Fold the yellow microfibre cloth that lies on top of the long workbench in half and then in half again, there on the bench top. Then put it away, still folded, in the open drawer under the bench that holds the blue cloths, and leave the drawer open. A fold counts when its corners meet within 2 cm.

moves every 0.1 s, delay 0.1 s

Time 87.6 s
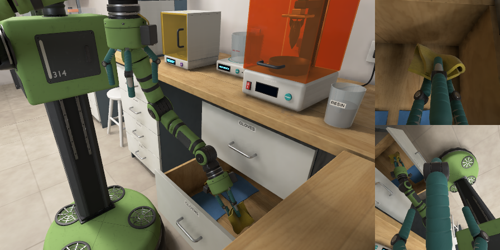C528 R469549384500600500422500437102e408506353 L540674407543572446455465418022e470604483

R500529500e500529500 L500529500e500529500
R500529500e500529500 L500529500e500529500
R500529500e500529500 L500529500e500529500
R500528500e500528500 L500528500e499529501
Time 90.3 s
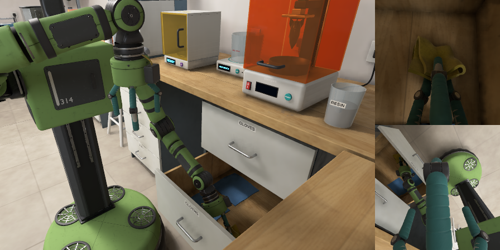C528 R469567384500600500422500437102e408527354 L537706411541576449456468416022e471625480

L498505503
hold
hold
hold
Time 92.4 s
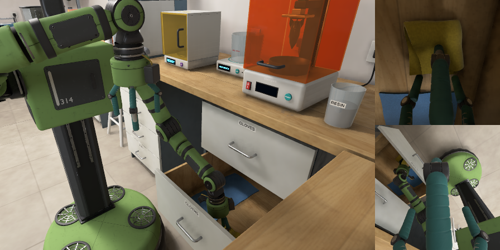C528 R469567384500600500422500437102e408527354 L531709418513598484462489408063e479622471

L499489502
L499482501
L500478502500500500511
L499477503502500501500
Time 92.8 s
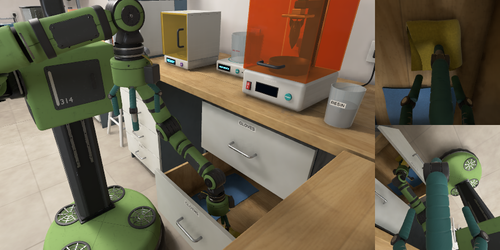C528 R469567384500600500422500437102e408527354 L530706418512598485462490408063e479622473

L499479506503500503516
L498482507504500503500
L499485508504500503500
hold
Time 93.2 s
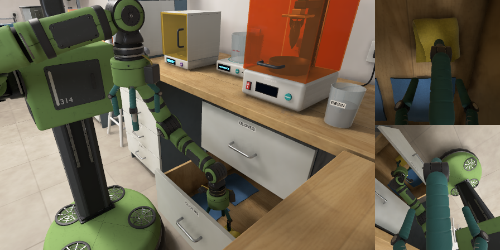C528 R469567384500600500422500437102e408527354 L530700420510599487463492408081e479622476

L499495503
hold
hold
hold
L501500499498499500500
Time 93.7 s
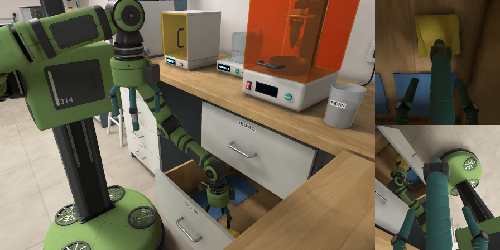C528 R469567384500600500422500437102e408527354 L530697421509599489463493407081e479622477

L503500498495497499496
L505501497491495497500
L506501496488494495492
L508502494484493493500
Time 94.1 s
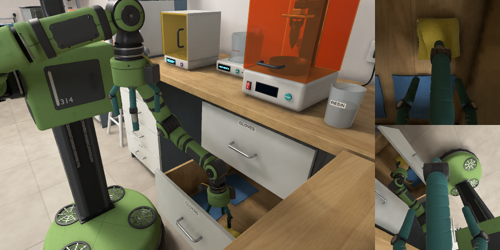C528 R469567384500600500422500437102e408527354 L530697421511598484466489407075e478622478

L509502493482492492496
L510501493480491492500
L510501493480490492496
L511501494480490492500
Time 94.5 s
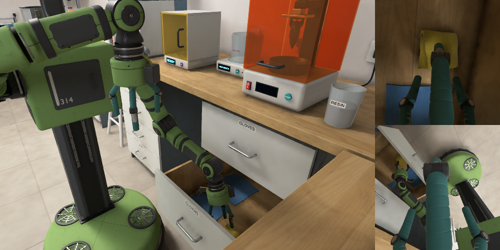C528 R469567384500600500422500437102e408527354 L533698418521592467472474408066e474623482

L511501494481490492500
L509501495483492492500
L507502497486493494500
L505506497490495495500
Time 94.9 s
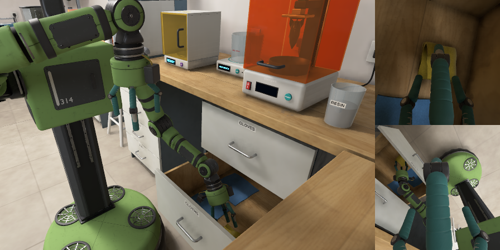C528 R469567384500600500422500437102e408527354 L536698417532582453478458412065e469625485

L503510498494497498497
L502514499
L501515499
L501516500
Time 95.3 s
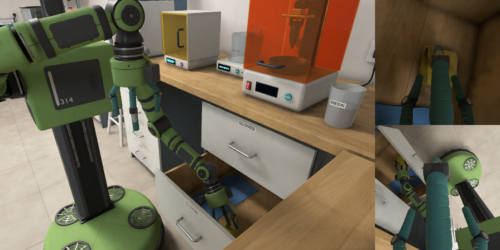C528 R469567384500600500422500437102e408527354 L537701416536578448480452414062e468625485

L500516500
L500512500
L500507501500500500495
L500503502499499500500
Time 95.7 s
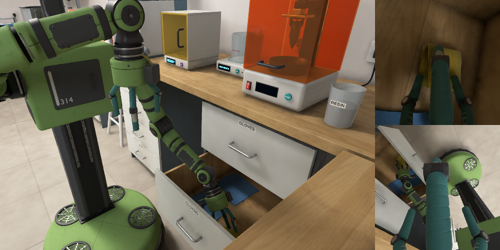C528 R469567384500600500422500437102e408527354 L538705416536577448480452415062e470625483

L500502503498499500492
L500502504496499500500
L500502505495499500495
L500502506495499500500
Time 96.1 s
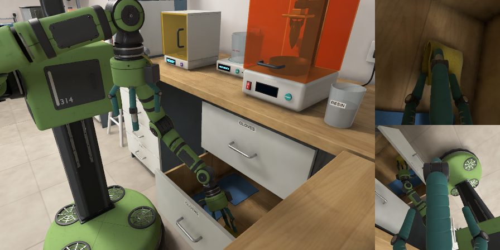C528 R469567384500600500422500437102e408527354 L538706417537576447480450416047e470625483

L501501505495498501494
L501502506495498501500
L501502505495498502500
L501502505
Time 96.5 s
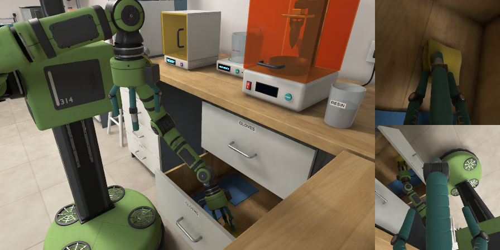C528 R469567384500600500422500437102e408527354 L538706418538573443482445418039e471624486

L500500503
L500493501499500500500
L500485501
L499478500500500500500
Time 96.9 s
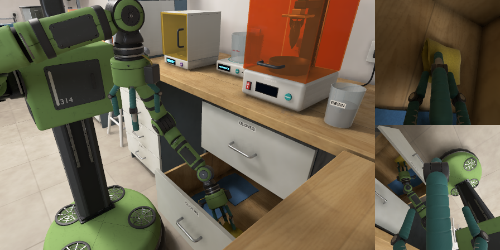C528 R469567384500600500422500437102e408527354 L538706419537572442483443419039e472624487

L498476500502501501507
L496482501507503502500
L495489502512506503512
L494495502516508505500
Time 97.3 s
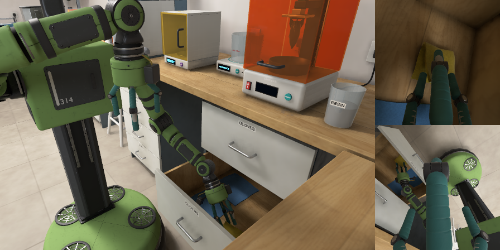C528 R469567384500600500422500437102e408527354 L537699419535574443483446418049e469624491

L493497502519509506507
L492497502521510506500
L490498503522511506507
L490498503523511506500
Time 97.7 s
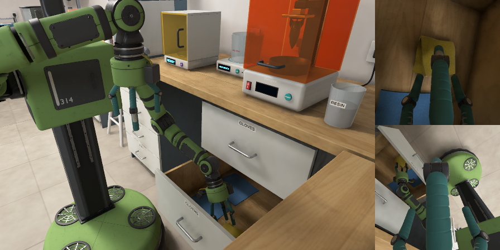C528 R469567384500600500422500437102e408527354 L535698420525586456477462411064e471624489

L490498504523511506506
L491498503521510506500
L492499503519509505500
L494499502514507504500
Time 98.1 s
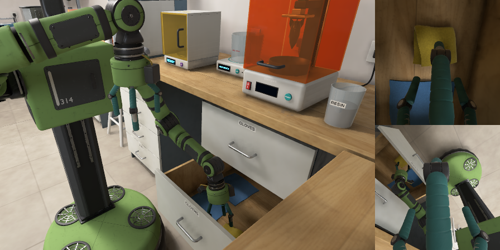C528 R469567384500600500422500437102e408527354 L532697421515596476468481407074e477622484

L496499502510505503500
L498499502506503502500
L499499501503501501503
hold
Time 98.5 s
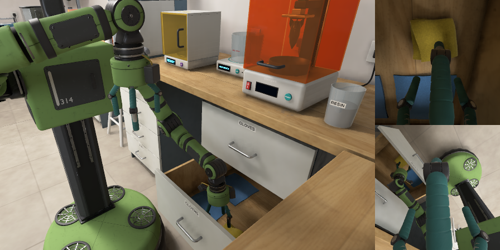C528 R469567384500600500422500437102e408527354 L530697421511598486463491407074e480621480

hold
hold
L500500499500500500503
L500500499500500500503
hold
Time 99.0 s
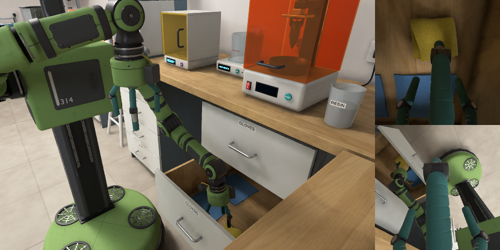C528 R469567384500600500422500437102e408527354 L530697421511598486464491407078e480621480

hold
L502501499498500499500
L505502497495499498508
L509504494490498497500
L513505491486497495515
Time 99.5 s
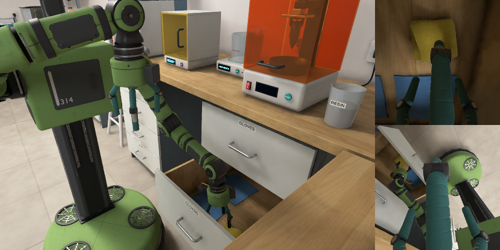C528 R469567384500600500422500437102e408527354 L531697421511598486464491407077e480621480

L517507489482496494500
L519507488480496493506
L519506487479496492500
L518506488481496492503
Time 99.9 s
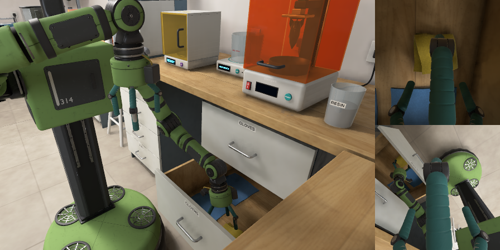C528 R469567384500600500422500437102e408527354 L535699418518594469466477409099e478622481

L514506491485496494500
L511508494489497495500
L507511497493498497500
L504514499
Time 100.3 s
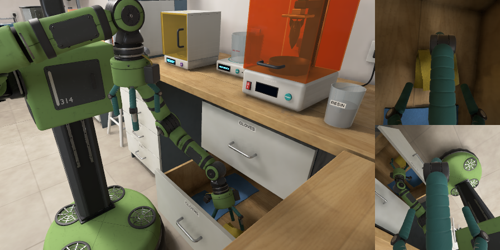C528 R469567384500600500422500437102e408527354 L540701415526585454467463413102e477622481

L502516499
L501515499
L500511500
hold
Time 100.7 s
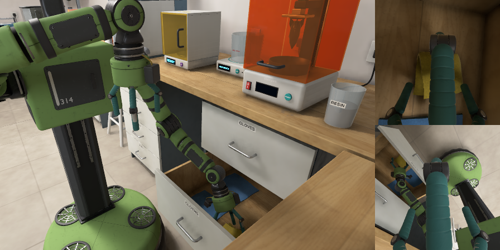C528 R469567384500600500422500437102e408527354 L541706414528583452468461414102e478622478

L500502500
hold
hold
hold
L499502500503500498500
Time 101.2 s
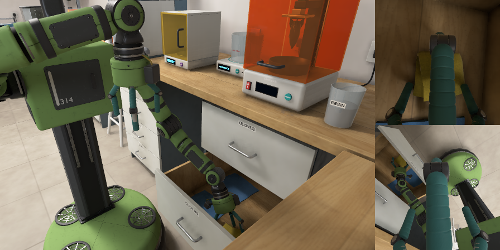C528 R469567384500600500422500437102e408527354 L541707414528583452467461414102e479622477

L499503500504500495496
L498503499505500495500
L497502500504500496494
L497500500502499498500
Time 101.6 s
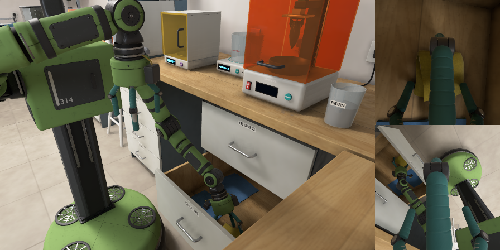C528 R469567384500600500422500437102e408527354 L541708414531584455466465413096e478622477

L496499500500499499495
L495499500
L496499500500499500496
L495500500
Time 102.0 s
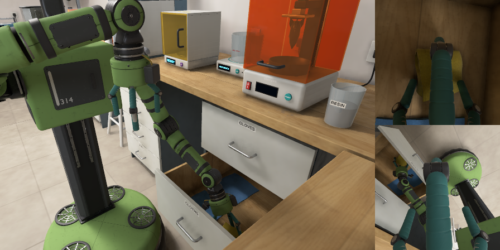C528 R469567384500600500422500437102e408527354 L540708414532584456466467412088e476623477

L496500501
hold
L499499500499500500500
hold
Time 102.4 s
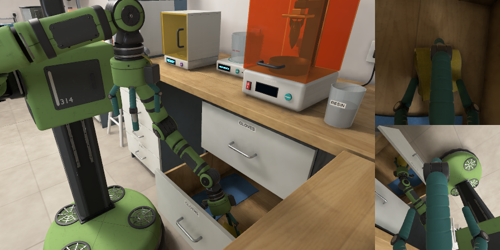C528 R469567384500600500422500437102e408527354 L539708414532584456467467412084e474624478

L500500500
hold
hold
L500499500499500502500
L501498500498500503500
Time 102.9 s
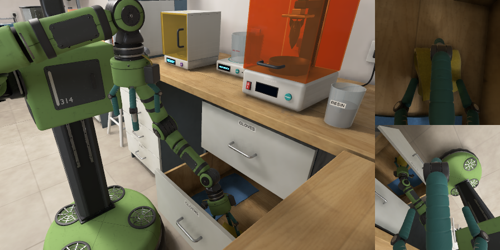C528 R469567384500600500422500437102e408527354 L539708414532584455467466412084e474624478

L501498500497500504500
L501498500496500505500
L501498500496500505500
L501498500496500504500
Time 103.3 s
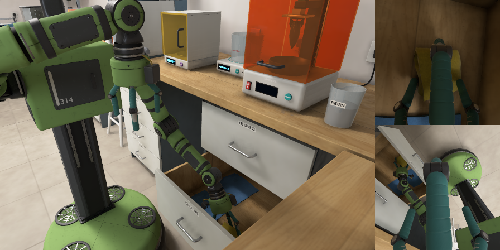C528 R469567384500600500422500437102e408527354 L539707414529583453469462413084e476623479

hold
hold
hold
hold
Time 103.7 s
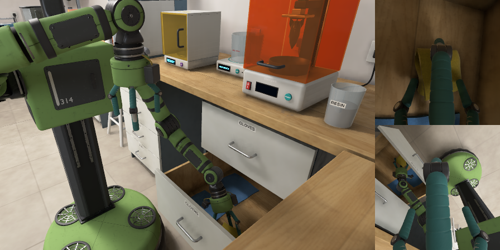C528 R469567384500600500422500437102e408527354 L539707414526583450470458414084e477622479

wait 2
L500500501500500500494
L501499503499499500500
L501498505497497500490
L502498506495496501500
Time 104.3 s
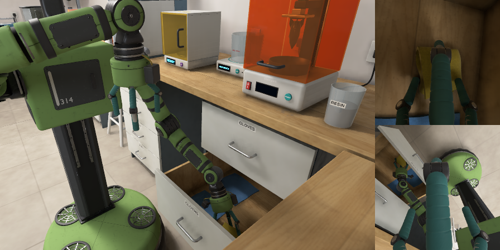C528 R469567384500600500422500437102e408527354 L539707415526583450470458414078e477622480

L502498506494495501494
L502498506494495501500
L502498507495495501494
L502498506495495501500
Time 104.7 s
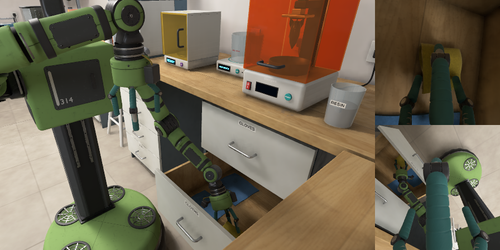C528 R469567384500600500422500437102e408527354 L539706416528580447474453415066e476623482

L502499506495495501500
hold
L500500503
hold
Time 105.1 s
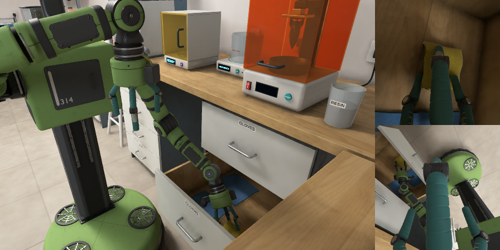C528 R469567384500600500422500437102e408527354 L540706418530577444479449417060e475623484

hold
hold
L500501500502500498497
L500502499504500496508
L499502499505500494500
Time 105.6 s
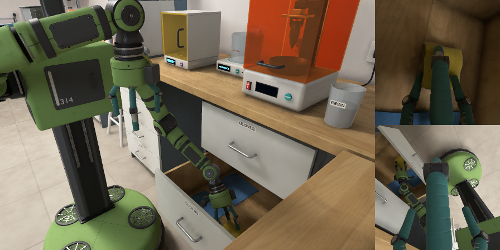C528 R469567384500600500422500437102e408527354 L540706419531577445479449417060e475623484

L499502498506500494505
L499501498505500495500
L499501497505501497505
L498501497
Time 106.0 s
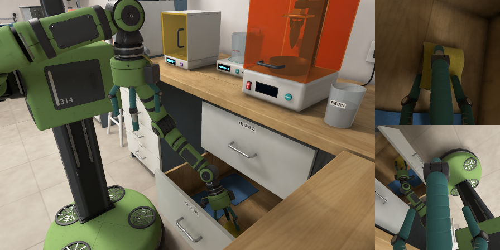C528 R469567384500600500422500437102e408527354 L540706418535578449476455414062e472624483

L498501496503502500505
L499501496503502500500
L500501496503502500500
L500501497
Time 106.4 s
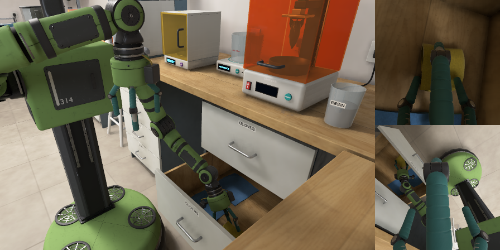C528 R469567384500600500422500437102e408527354 L539706417535580451475458413073e472624481

hold
hold
hold
L498500499501502500496
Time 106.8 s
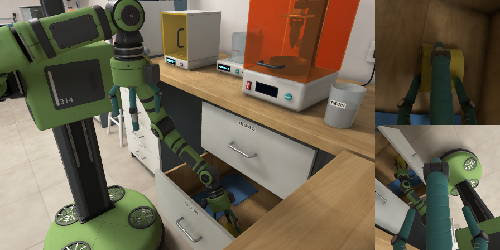C528 R469567384500600500422500437102e408527354 L539706416535581452474460412073e472624480

L497500499501502499492
L496500499501502497500
L496500500501500496495
L496499499502499495500
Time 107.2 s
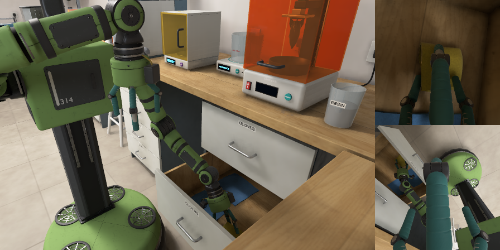C528 R469567384500600500422500437102e408527354 L539706416534581452472461413065e472624481

L496498499502499494496
L496498499502499494500
L496499500502499495500
hold
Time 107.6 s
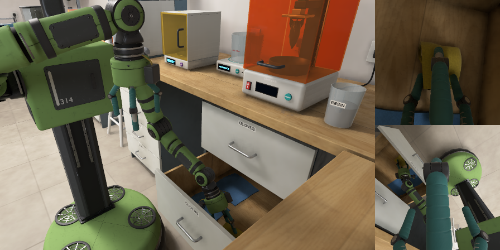C528 R469567384500600500422500437102e408527354 L537706416539580454470464412056e468626480

L499500500501499498500
L500500500
hold
hold
